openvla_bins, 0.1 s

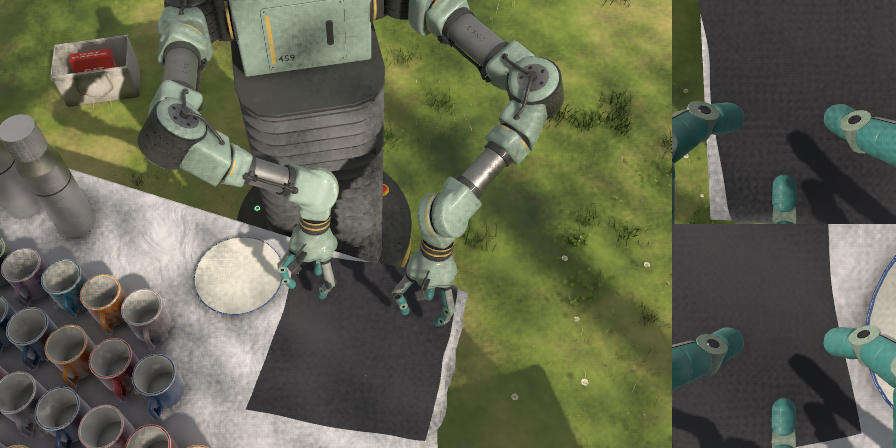R -52 118 1406, -7 76 64, -61 -54 58, 60, tips 0 -38 146, 33 19 147, -33 19 147. L 176 166 1362, -6 77 64, -99 6 -16, 60, tips 0 38 146, 33 -19 147, -33 -19 147. Camera 1278, -5 -56 -83

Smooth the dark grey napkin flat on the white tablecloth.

128 130 130 128 128 128 109 128 128 128 128 128 128 128 128 128 129 130 131 128 128 128 108 128 128 128 128 128 128 128 128 128
